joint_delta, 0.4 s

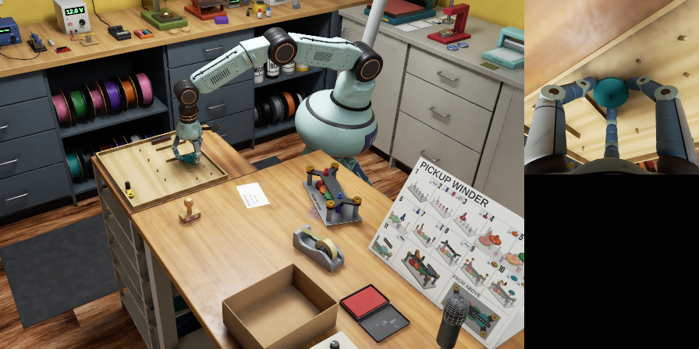R joints 127 72 50 9 64 -43, -444 -550 826, 1 -1 -100, 3 -100 1, 51, tips 0 -34 147, 28 16 147, -30 17 147. Torso joints 233. Base. Camera 533 -1814 1824, -40 73 -56, 88 48 1

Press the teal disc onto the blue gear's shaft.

R500500500500500500481t500514495i483490493m518490493 B500500500
